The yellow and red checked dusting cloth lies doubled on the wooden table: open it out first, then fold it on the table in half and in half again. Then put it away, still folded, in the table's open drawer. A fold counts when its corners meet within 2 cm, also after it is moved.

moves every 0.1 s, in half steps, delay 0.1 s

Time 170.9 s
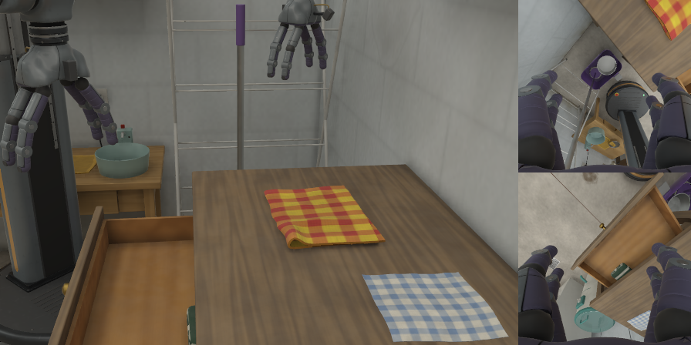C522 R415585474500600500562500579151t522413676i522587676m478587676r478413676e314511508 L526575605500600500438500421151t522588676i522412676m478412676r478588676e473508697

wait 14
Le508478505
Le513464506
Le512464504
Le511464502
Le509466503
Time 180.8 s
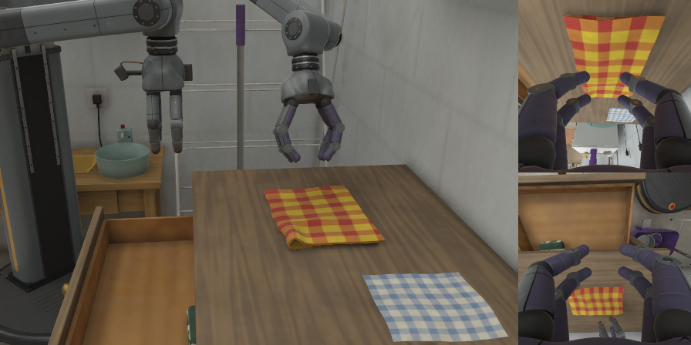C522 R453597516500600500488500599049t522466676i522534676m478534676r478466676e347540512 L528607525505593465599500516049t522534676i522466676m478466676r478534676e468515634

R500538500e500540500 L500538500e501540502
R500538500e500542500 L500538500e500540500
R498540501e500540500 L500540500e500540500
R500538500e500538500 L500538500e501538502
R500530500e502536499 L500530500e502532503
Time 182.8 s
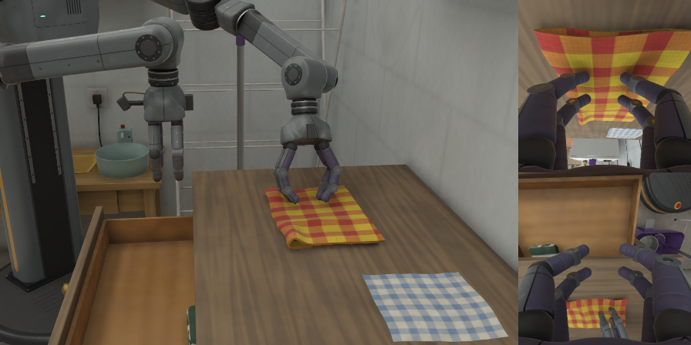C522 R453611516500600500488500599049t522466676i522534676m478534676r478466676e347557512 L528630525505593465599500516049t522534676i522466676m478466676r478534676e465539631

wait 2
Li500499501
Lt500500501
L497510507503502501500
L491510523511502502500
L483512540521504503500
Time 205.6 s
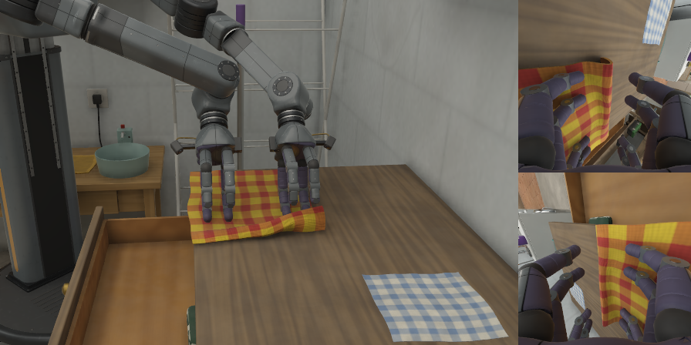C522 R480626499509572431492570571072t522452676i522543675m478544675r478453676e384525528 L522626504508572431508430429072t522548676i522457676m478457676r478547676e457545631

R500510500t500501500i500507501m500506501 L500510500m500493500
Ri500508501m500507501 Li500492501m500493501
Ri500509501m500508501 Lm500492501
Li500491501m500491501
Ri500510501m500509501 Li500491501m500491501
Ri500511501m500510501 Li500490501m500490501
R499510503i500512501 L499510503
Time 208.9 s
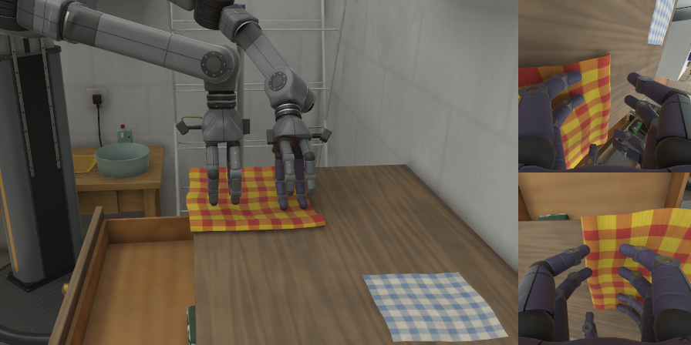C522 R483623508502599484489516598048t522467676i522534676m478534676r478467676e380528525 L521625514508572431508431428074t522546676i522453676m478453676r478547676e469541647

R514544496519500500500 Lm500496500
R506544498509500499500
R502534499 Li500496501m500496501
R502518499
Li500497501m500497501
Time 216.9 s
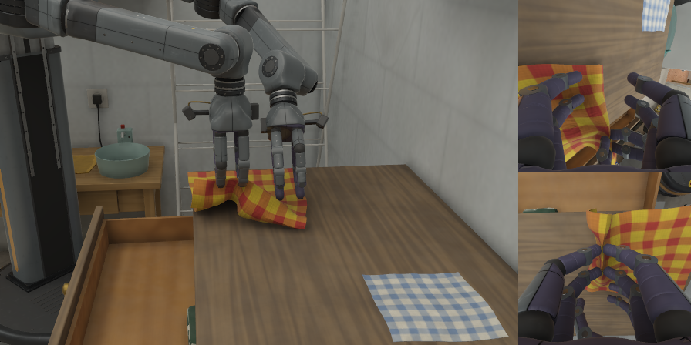C522 R486614509500600500488500599000t522487675i522506676m478506676r478486676e383527528 L517619509507578438495438422073t522546676i522454676m478453676r478547676e468533641

L493508497
hold
hold
L499504498t500496500i500504500m500504500r500496500
L501510497t500495500i500505500m500505500r500495500
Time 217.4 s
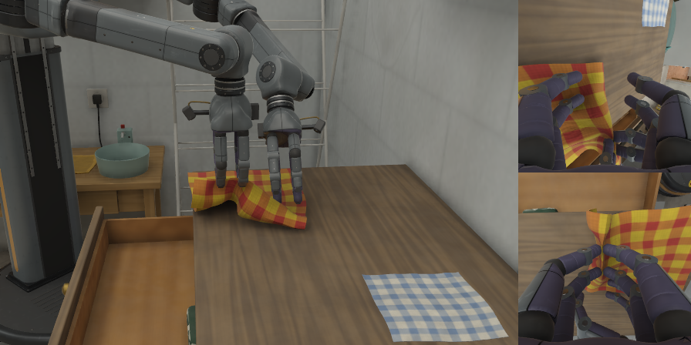C522 R486614509500600500488500599000t522487675i522506676m478506676r478486676e383527528 L515620508507577437492438422073t522546676i522454676m478453676r478547676e468535640

L500512496t500495500i500505500m500505500r500495500
L500510496t500495500i500505500m500505500r500495500
L501512497t500495500i500505500m500505500r500495500
L501512497t500495500i500505500m500505500r500495500
L500512496t500495500i500505500m500505500r500495500
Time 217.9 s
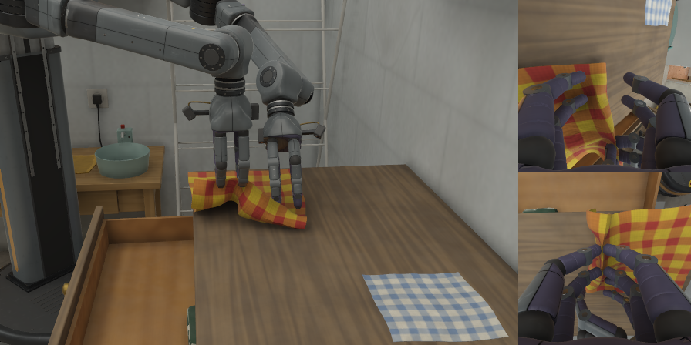C522 R486614509500600500488500599000t522487675i522506676m478506676r478486676e383527528 L515623507507578437492438422061t522539676i522460676m478459676r478541676e466537638

L500512496t500495500i500505500m500505500r500495500
L501510497t500495500i500505500m500505500r500495500
L501506497t500495500i500505500m500505500r500495500
L501504497t500495500i500505500m500505500r500495500
L500504496t500495500i500505500m500505500r500495500
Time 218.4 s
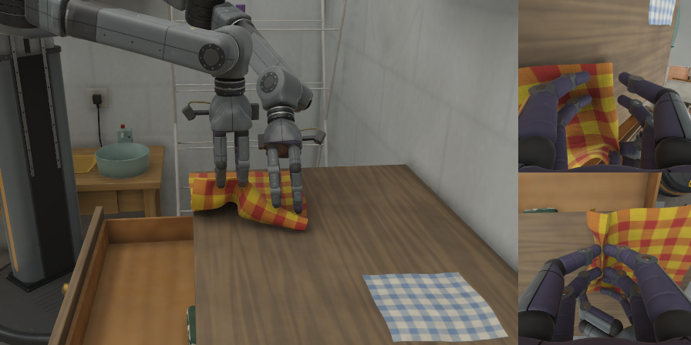C522 R486614509500600500488500599000t522487675i522506676m478506676r478486676e383527528 L516626506507578437492438422044t522531676i522468676m478468676r478533676e463540636

L501506497t500495500i500505500m500504500r500495500
L501506497t500495500i500505500m500504500r500495500
L501504497t500495500i500505500m500504500r500495500
L501504497t500495500i500505500m500504501r500496500
L500504500t500495500i500505500m500503501r500495500
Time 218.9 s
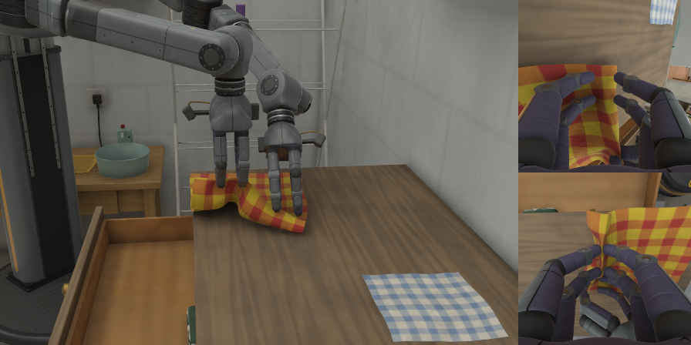C522 R486614509500600500488500599000t522487675i522506676m478506676r478486676e383527528 L516628505507578437492438422029t522523676i522475676m478476675r478526676e461541634

L499506498t500495500i500505500m500504501r500496500
L502506499t500495500i500505500m500505500r500495500
L499506498t500495500i500505500m500505500r500495500
L501506497t500495500i500505500m500504500r500495500
L500506496t500495500i500505500m500504501r500495500
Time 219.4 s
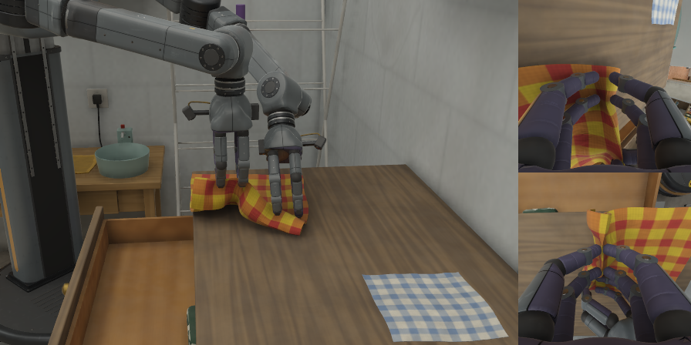C522 R486614509500600500488500599000t522487675i522506676m478506676r478486676e383527528 L516629505507578437492438422015t522516676i522481676m478483675r478520676e460542632

L499506498t500495500i500505500m500503501r500495500
L500504500t500495500i500505500m500503501r500495500
L502504499t500495500i500505500m500504501r500495500
Lt500495500i500505500m500504501r500495500
Lt500495500i500506500m500505500r500494500
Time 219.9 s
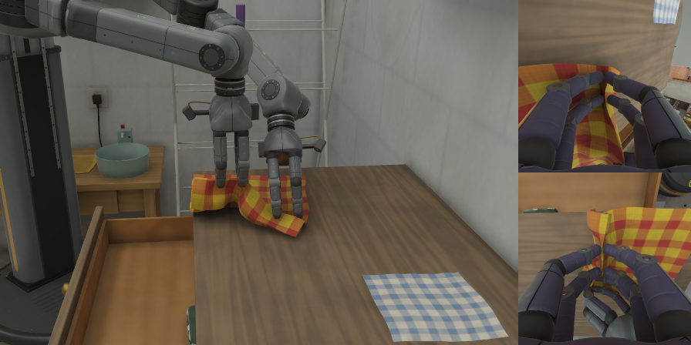C522 R486614509500600500488500599000t522487675i522506676m478506676r478486676e383527528 L516630504507577437492438422000t522507676i522489676m478490676r478514676e458543630

Li500506499m500506499r500498499
Lt500496499i500508499m500507499
Lt500491496i500512495m500511495r500487495
Lt500479488i500530483m500528484r500467484
Lt500467479i500545468m500542470r500451470
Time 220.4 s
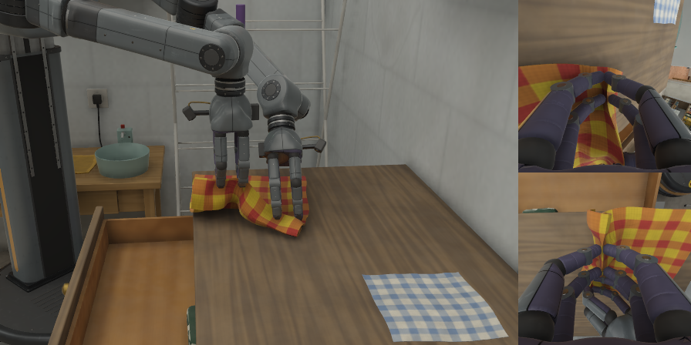C522 R486614509500600500488500599000t522487675i522506676m478506676r478485676e383527528 L516630504507577437492438422000t522506677i522491678m478493677r478515677e458543630

Lt500464476i500549464m500547465r500448465
Li500548464
Lt500466477m500547465
hold
R498496501494500499500 L503494501502498499500
R498490501484500498500 L506478501503496501500
R498486501476500496500 L510464505505496504500
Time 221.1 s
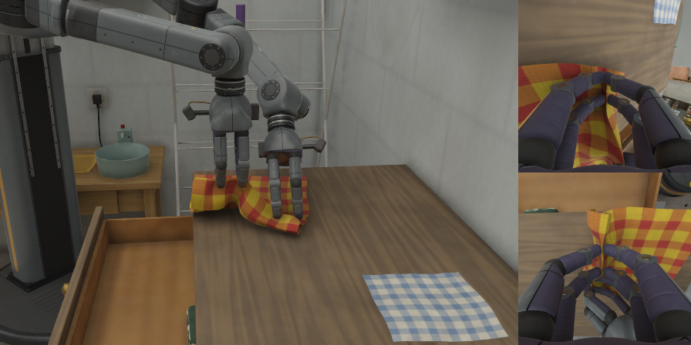C522 R486614509500600498488502599000t522487675i522506676m478506676r478485676e383527527 L516630504507578438493438422000t522504676i522492677m478493676r478512677e458543631

R497486499471500495500m500453464 L510458508506494506500
R497488499469500496500 L510454508506492506500
R498490497469500496500 L509454511507492507500
R499492498469500496500 L509454513507492507500
R500492496469502496500 L509454513509492506500
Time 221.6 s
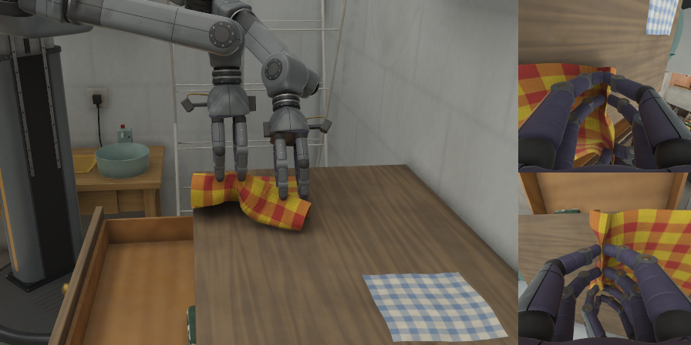C522 R486610508504596472488529595000t522487675i522506676m478506676r478485676e380521523 L519619507507581442501442419000t522504676i522492677m478493676r478512676e464534633

R500494496470502498500m500453465 L510458515509492506500
R498496497476500499500 L506464513507494507500
R499498498483500499500 L504476509506496506500
hold
Ri500454465 L498498501
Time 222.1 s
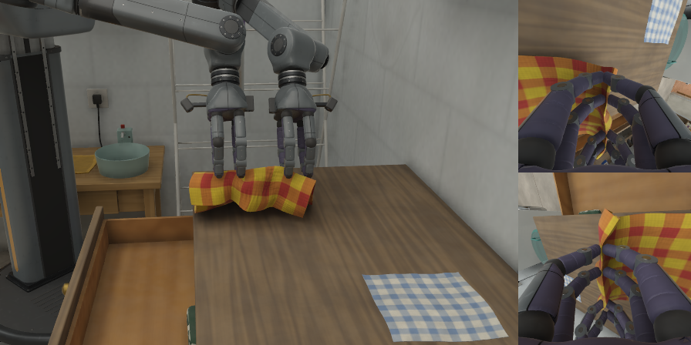C522 R485609506506586449490551585000t522487675i522506676m478505676r478485676e382517524 L521609510506585448510448415000t522504676i522492677m478493676r478512676e467526635

hold
hold
hold
hold
hold
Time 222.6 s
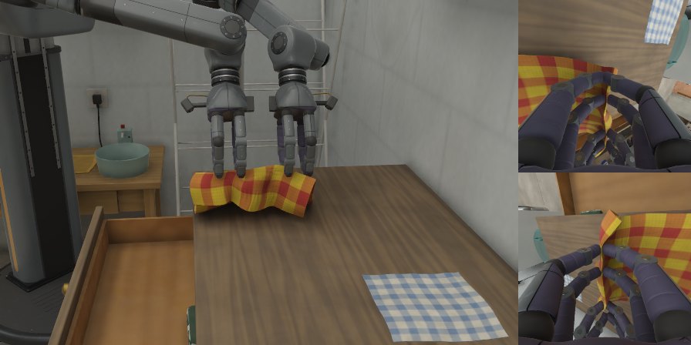C522 R485609506506586449490551585000t522487675i522506676m478505676r478485676e382517525 L521609510506586449510448415000t522504676i522492677m478493676r478512676e467526635

hold
hold
hold
hold
hold
hold
hold
hold
hold
hold
L500500500
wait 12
R496516505503500501500 L503516505503500501500
R492532510506500501500 L508532512507500500500
R490540521507500500500e501512502 L505540523508500502500
R490538533507500500500 L506536534507500500500
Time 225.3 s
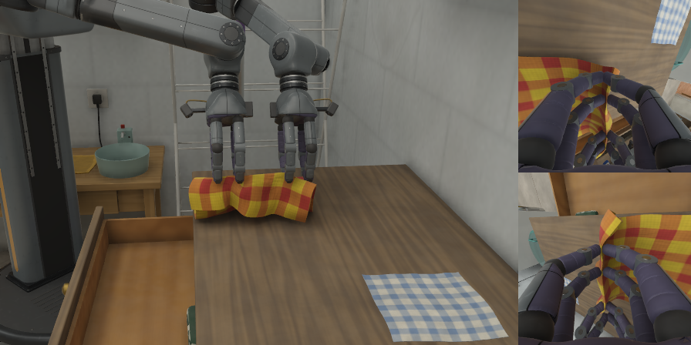C522 R485612507506587451490549586000t522487675i522506676m478505676r478485676e382519525 L521613512506587451510451414000t522504676i522492677m478493676r478512676e465528632

R492536543506500501500 L502534547506498501500
R491534549506500501500 L499530550504498500500e529490541
R492536546 L499532550504500500500r500451466e524490541
R491538541503500501500 L499534546
R493536533 L501532538503500501500
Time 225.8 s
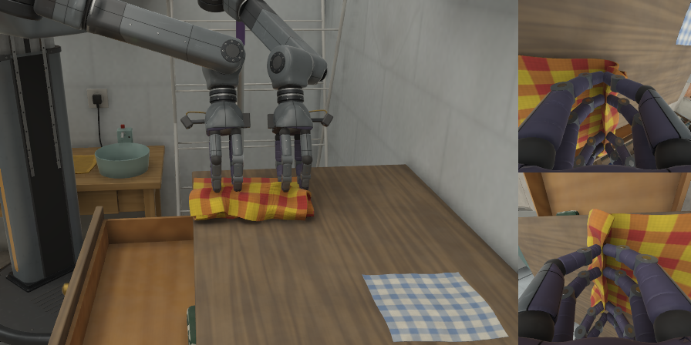C522 R483623520506590456489545589000t522487675i522506676m478505676r478485676e383523527 L520623524505589456510455411000t522504676i522492677m478493676r478512676e470528641

R494530523 L501528528
R494518513 L503516515
L504504507
hold
hold
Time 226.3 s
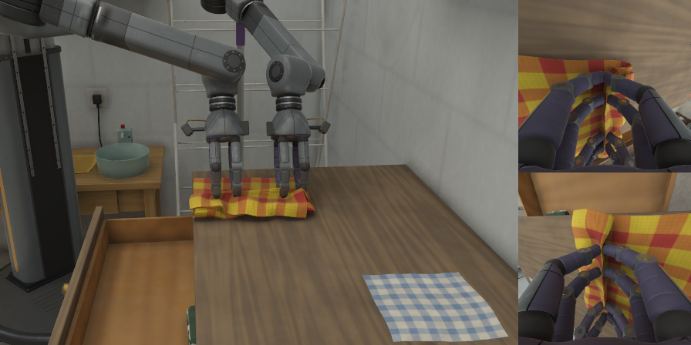C522 R483628524506590456489544589000t522487675i522506676m478505676r478485676e385526529 L520629528505590456510456411000t522504676i522492677m478493676r478512676e472529645

R497502507508500502500 L501500516507500500500
R498504516514500503500 L498502530516500502500
R495504515516500502500 L497502533516500502500
R494506513513500501500 L497502528513500501500
R495504508 L499502520506500501500
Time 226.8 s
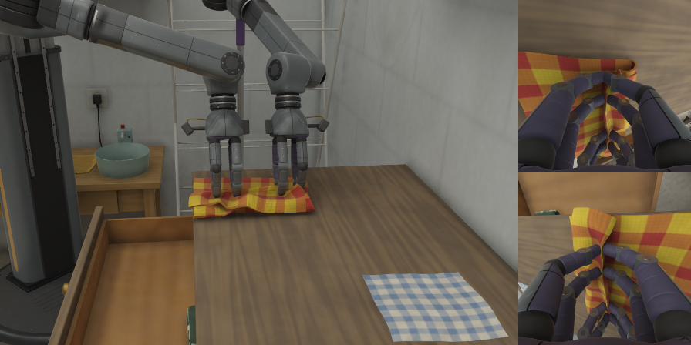C522 R482629527505593464489536592000t522487675i522506676m478505676r478485676e384527528 L519629533504593464510463407000t522504676i522492677m478493676r478512676e472527645

R496502498494502499500 L500500504494500499500
R499502469480502499500 L503500475480500499500
R503502441467500497500 L506500444469500496500
R506502420463500495500 L509502422463500495500
R505502411463500495500 L510500412463498495500
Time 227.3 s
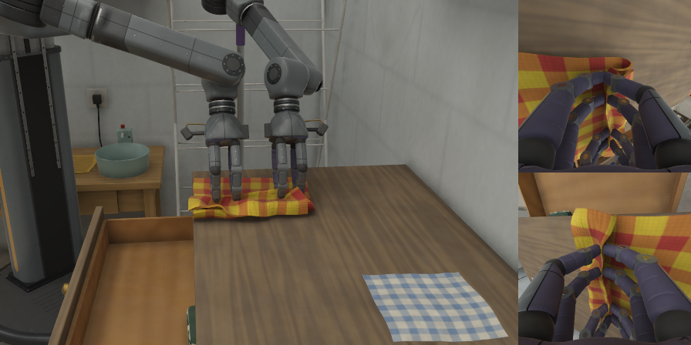C522 R483630520507587451490549586000t522487675i522506676m478505676r478485676e385527529 L519630527505587451510451413000t522504676i522492677m478493676r478512676e472530647

R506500410465500497500 L510498412465498497500
R508498416467500497500 L512496419466500496500
R506498432475502497500 L512498437473498496500
R502496448482502498500r500549467 L510498456481498496500
R502496470489500498500 L505498475
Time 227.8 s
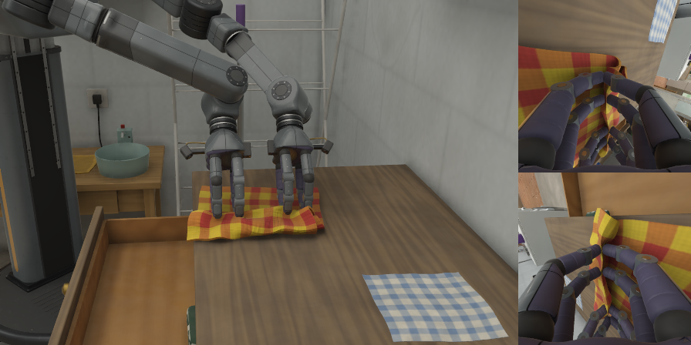C522 R485629498508571430492571570000t522487675i522506676m478505676r478485676e388527534 L521629505507570429509429430000t522504676i522492677m478493676r478512677e460546635

hold
L504498500
R497500499498500501500
hold
hold
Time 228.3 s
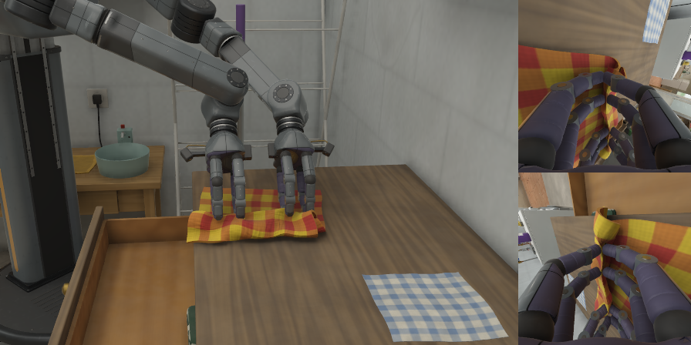C522 R485629496509568428492573568000t522487675i522506676m478505676r478485676e389528535 L521629503508568427508427432000t522504676i522492677m478493676r478512677e455548631

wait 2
Rt500530482i500457469m500457469r500546470 Lt500469480i500545468m500543469r500454469
Rt500511493i500481487m500481487r500524487 Lt500491492i500521485m500520486r500477486
Rt500483500i500519499m500520499r500489498 Lt500523500i500483498m500482499r500513498
Rt500470501i500539501m500539501r500471500 Lt500539501i500464500m500463500r500532500
Rt500466502i500543501m500542501r500466500 Lt500535501i500463502m500459500r500537500
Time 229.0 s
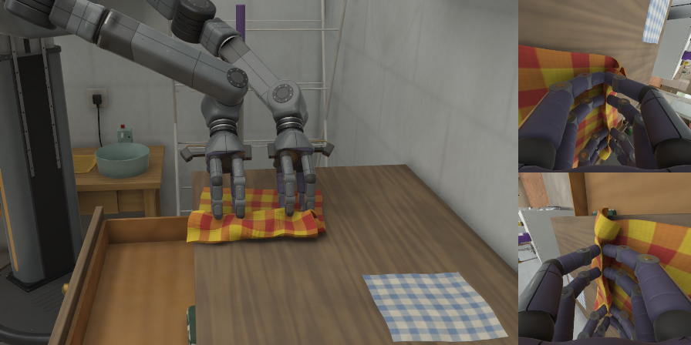C522 R485629496509568428492573568004t522484674i522507674m478508674r478485675e389528535 L521629503508568427508427432000t522508674i522492674m478491674r478513675e455548631

R500500500t500481501i500528501m500528501r500475501 Lt500522500m500471500r500526501
Rt500495500i500520500m500519500r500491500 Li500482500m500479500r500509500
Ri500517500m500516500r500499500 L498514501500500500500i500485500m500483500
Ri500518501m500516500r500501500 Li500485500m500483500
Rt500501500i500519501m500517500r500501500 Li500485500m500483500r500499500
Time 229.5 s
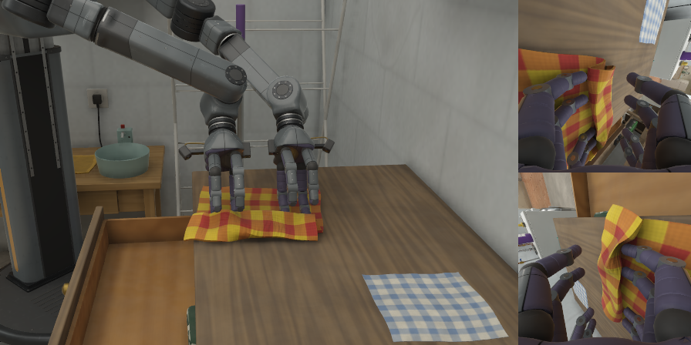C522 R485627495509568427493573568064t522454676i522537674m478539675r478454676e389527534 L522627503509568427508427432065t522545676i522461675m478460675r478546676e456547631

Ri500519501m500517501 Li500485501m500483501
Ri500520501m500517501 Li500485501m500483501
Ri500521501m500517501 Li500485501
R502518506i500521501m500518501 Li500485501m500483501
Ri500522502 Li500484501
Ri500522502m500518501 Lm500483502
Ri500523502m500518501 Li500484501m500483502
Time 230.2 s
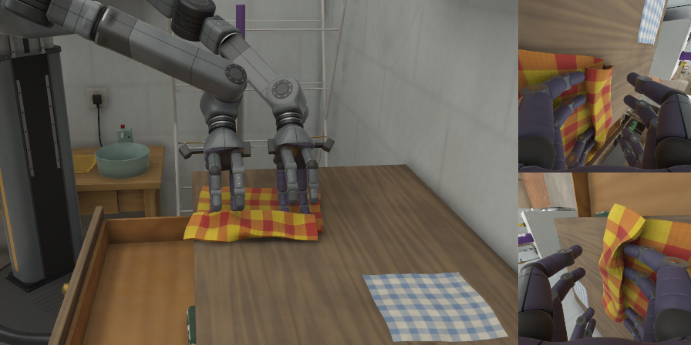C522 R485626495509568427493573567067t522455676i522541675m478543675r478454676e389527534 L522626502509568427508427433069t522545676i522457675m478457675r478546676e456547631

Ri500523501m500518501 Lm500483501
Ri500524501m500518501 L500522504i500484501m500482501
Rm500518501 Li500484500
Ri500525501 Li500483500
Ri500525500m500518501 Lm500482500
Ri500525500
R501522509i500525500 L500522504
R501520509i500526500m500518500 L500520504
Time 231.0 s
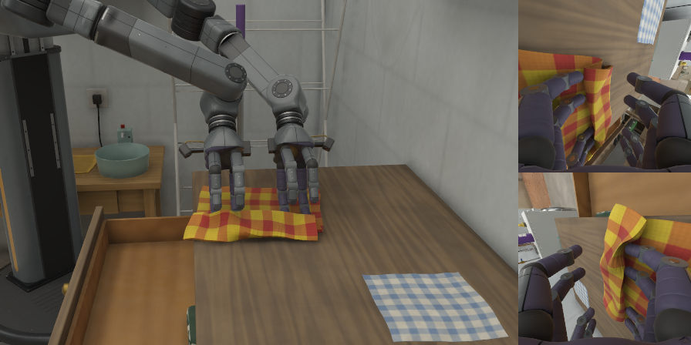C522 R485626495509568427493574567069t522455676i522543676m478545676r478454676e389527534 L522626503509568427508426433071t522545676i522455676m478455676r478546676e456547631

R502518506 L500518504
R502516506i500526500 L499516506
R501514509503500501500 L500514507503500501500
R500514514506500501500i500525499 L499514510506500501500
R498514518510500501500m500513500 L497512514508502502500i500488501m500486500
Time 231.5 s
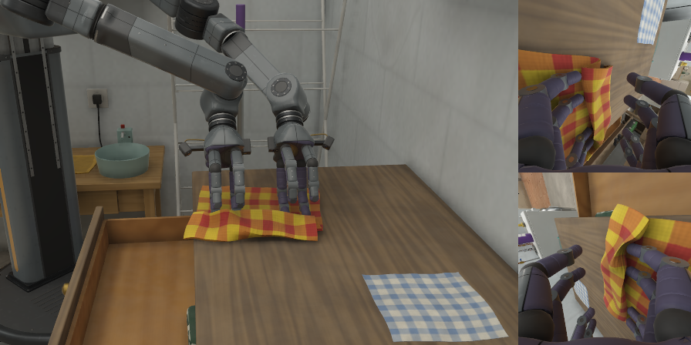C522 R485625495509569428492573568073t522455676i522547677m478549676r478454676e388526533 L522625503509568428508427432075t522545676i522451676m478452676r478545676e458546633

R497514521513500501500 L495512518513502501500m500488500
R495514525514500503500i500521499m500509500 L494510523516500502500i500491501m500490500
R493512530517500504500i500519499m500507500 L491512527517500504500i500493500m500492500
R493512533518498502500i500517499m500505500 L492512532519502504500i500495500m500494500
R493512533520500501500m500503500 L491510534521502503500i500497500m500495500
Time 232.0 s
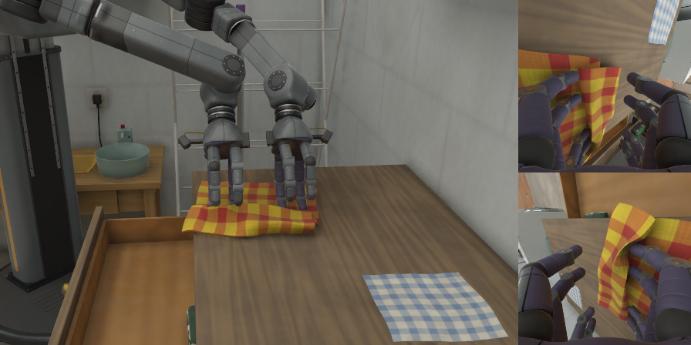C522 R484625501507577437491563577077t522455676i522551676m478554676r478454676e386525530 L520625509508577437509436424078t522545676i522449677m478448676r478545676e463540637

R493512533520500501500i500513500m500500501 L492510536521500503500i500498500m500497500
R493512533520500501500i500512500m500498500 L493510533519500504500i500499500m500498500
R493512533518500502500i500510500m500496500 L492510532518500502500i500501500m500499500
R493512530516500502500i500508501m500496500 L492508529517500504500i500502500m500501500
R493510526513500501500i500507501m500494500 L495508525514500503500i500502500m500501500
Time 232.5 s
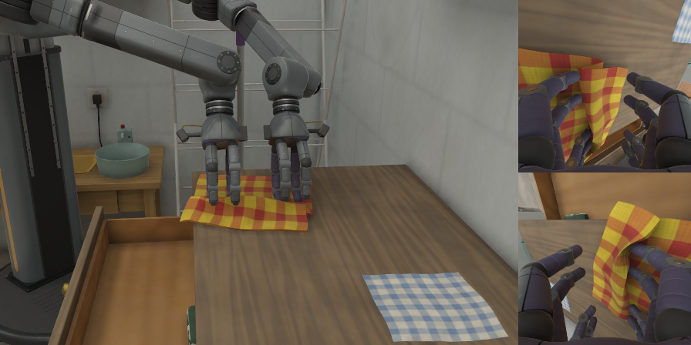C522 R482626510506587452490549587078t522455676i522552676m478551676r478454676e383525527 L518627518506587451510451414076t522545676i522450676m478449676r478545676e467534638

R496508519510500501500i500506501m500494499 L495506518510502501500i500502499m500502500
R499508513i500506501 L497504509i500502499m500502500
Ri500505501 L499502503503500501500
Ri500505500m500499500 Li500501500m500501500
Ri500505500 Li500501500m500501500
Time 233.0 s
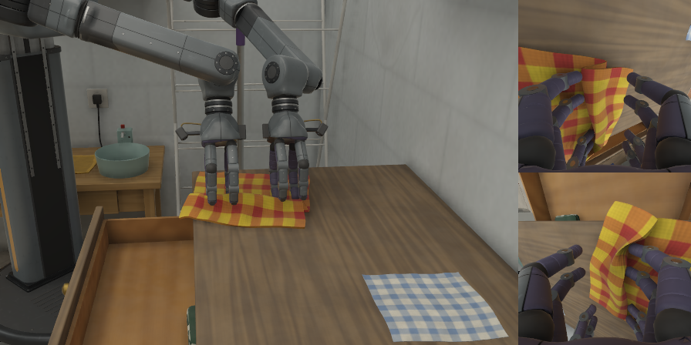C522 R481627513505590457489544589075t522455676i522549677m478545676r478454676e382526526 L517628521505590457510456411073t522545676i522454676m478453676r478545676e468531638

R500504500i500504500
R498494508i500504500 L500490507m500501500
R499480520i500503500 L499476517m500501500
R504464524504500500500i500502500 L502460529506500501500
R512450518514502500500i500498500 L504452540514500503500
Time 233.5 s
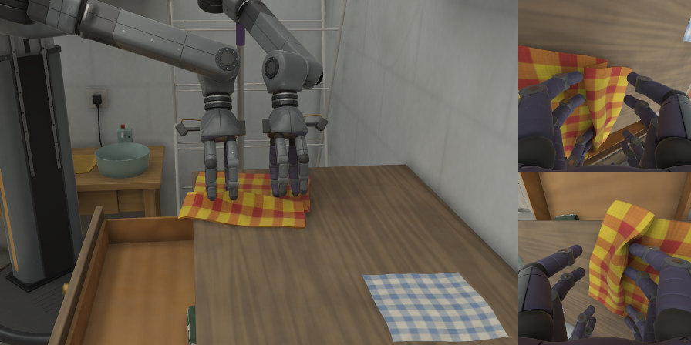C522 R481624516505590457489543590077t522455676i522551676m478545676r478454676e381524525 L517624524505590457510457410072t522545676i522454676m478454676r478545676e470529641

R516448511525504503500i500495500 L510448541524500504500
R519452504533504503500i500495500 L513452539532500505500
R521448503534506502500 L513446539534500504500
R524436504532508501500 L514434543534502504500
R527428504527508502500 L515422545531500504500
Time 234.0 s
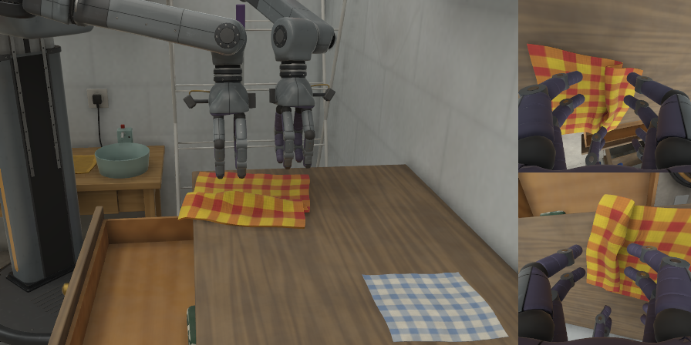C522 R486610519502598482493518598072t522455676i522546676m478545676r478454676e381522524 L520610536502598480511480403072t522545676i522454676m478454676r478545676e472518641

R528426503523510502500 L511420543525500503500e494454480
R524434501517510501500 L510428534520500501500e496458486
R521444499513508501500 L507438526516500502500
R515466497507506500500 L503460515509500503500
R506488498503502501500 L502484506
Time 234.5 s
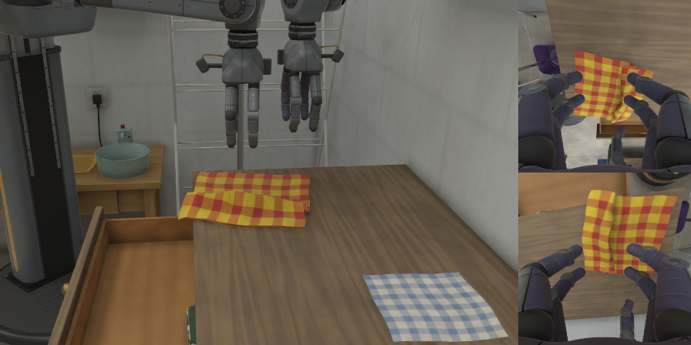C522 R492592520500600500501500600072t522455676i522546676m478545676r478454676e386517529 L523591546501600499512499401072t522545676i522454676m478454676r478545676e471506638

hold
R500500500
hold
R499504498e496504498 L500504500e501502497
R500516500e497514499 L500516500e499516498
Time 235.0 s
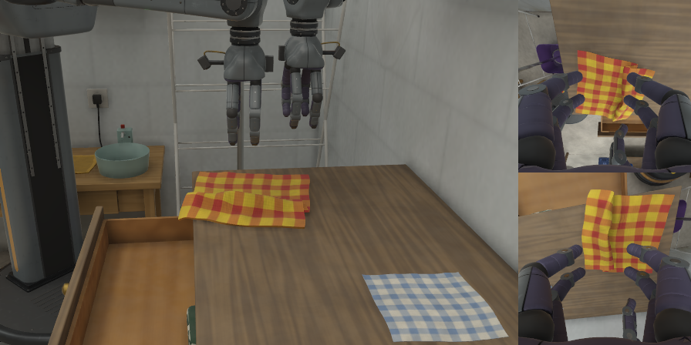C522 R493591520500600500501500600072t522455676i522546676m478545676r478454676e387517530 L523590547500600500512500401072t522545676i522454676m478454676r478545676e471506637

R500532500e499530498 L500532500e500532500
R500546500e499542498 L500544500e500544500
R500554500e499550498 L500552500e500550500
R500556500e500550500 L500556500e499550498
R500550500e500548500 L500550500e499548498
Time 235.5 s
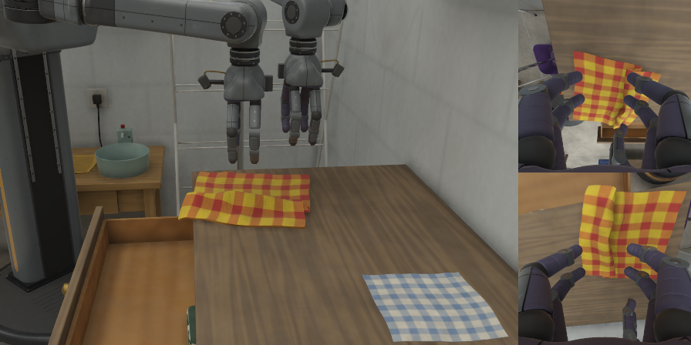C522 R493603520500600500501500600072t522455676i522546676m478545676r478454676e387526530 L523602546500600500512500401072t522545676i522454676m478454676r478545676e470515637

R500544500e499546498 L500544500e500546500
R500540500e499544498 L500542500e501542502
R500544500e499544498 L499544503e500544500
R500544500e499544498 L500542500e500544500
R500536500e498540497 L500536500e501540502
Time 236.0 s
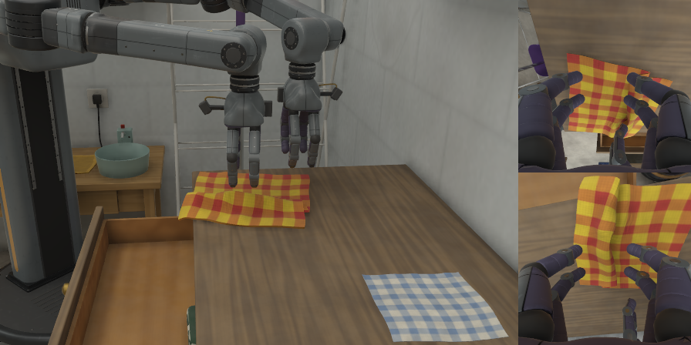C522 R493616520500600500501500600072t522455676i522546676m478545676r478454676e387539530 L523615547500600500512500401072t522545676i522454676m478454676r478545676e470528637

R500522500e496530498 L500522500e501530502
L498508501
hold
hold
R498502501
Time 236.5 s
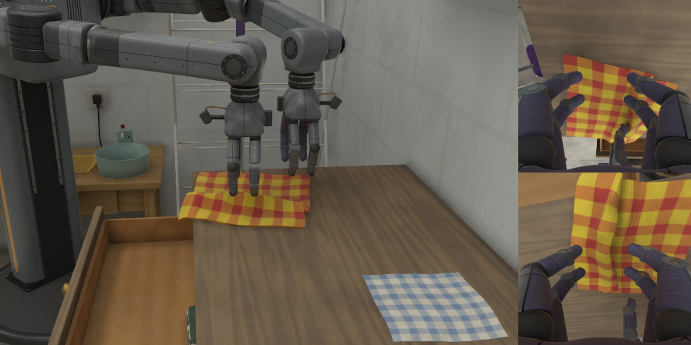C522 R493620520500600500501500600072t522455676i522546676m478545676r478454676e388545530 L523618547500600500512500401072t522545676i522454676m478454676r478545676e471534637

hold
R502506499
R507524496
R511542495
R509550496
